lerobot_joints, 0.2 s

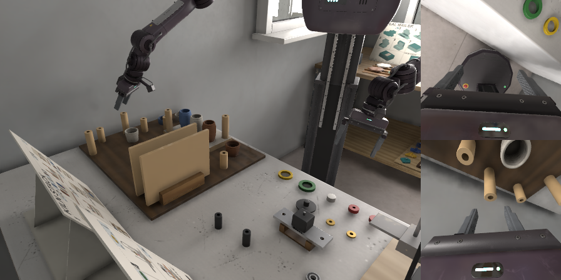R joints 28 78 -62 55 -39 -16 -36, 357 -771 846, 10 -49 -86, 98 20 0, 53. L joints -42 32 -27 124 -5 -56 49, 213 115 789, 22 -19 -96, 5 -98 20, 110. Torso joints 818. Base. Camera 1228 82 1322, -78 -40 -49, -45 89 -1
{"right_j1.pos": 28.4, "right_j2.pos": 77.7, "right_j3.pos": -61.8, "right_j4.pos": 55.0, "right_j5.pos": -39.2, "right_j6.pos": -16.2, "right_j7.pos": -35.8, "right_grip.pos": 48, "left_j1.pos": -42.1, "left_j2.pos": 31.7, "left_j3.pos": -26.7, "left_j4.pos": 123.9, "left_j5.pos": -4.6, "left_j6.pos": -56.2, "left_j7.pos": 49.1, "left_grip.pos": 100, "t1.pos": 817.8, "forward.pos": 0.0, "left.pos": 0.0, "turn_left.pos": 0.0}

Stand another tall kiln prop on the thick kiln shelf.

{"right_j1.pos": 28.2, "right_j2.pos": 77.1, "right_j3.pos": -61.9, "right_j4.pos": 54.5, "right_j5.pos": -38.8, "right_j6.pos": -16.2, "right_j7.pos": -36.0, "right_grip.pos": 48, "left_j1.pos": -42.0, "left_j2.pos": 31.7, "left_j3.pos": -26.8, "left_j4.pos": 123.8, "left_j5.pos": -4.5, "left_j6.pos": -56.3, "left_j7.pos": 49.1, "left_grip.pos": 100, "t1.pos": 817.7, "forward.pos": 0.0, "left.pos": 0.0, "turn_left.pos": 0.0}
